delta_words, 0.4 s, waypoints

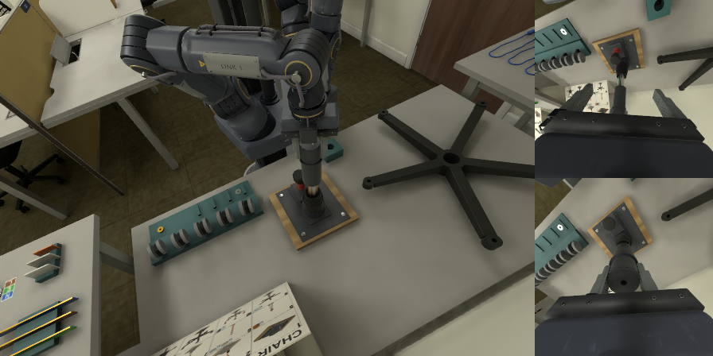R 22 435 374, 0 100 0, 99 0 -11, 45. L 22 412 575, 1 85 -52, 100 0 3, 110. Base. Camera 1426, -15 80 58, 98 18 0

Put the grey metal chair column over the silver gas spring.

R down 7 ccw 1 close 6 L left 1 close 1 B501500500
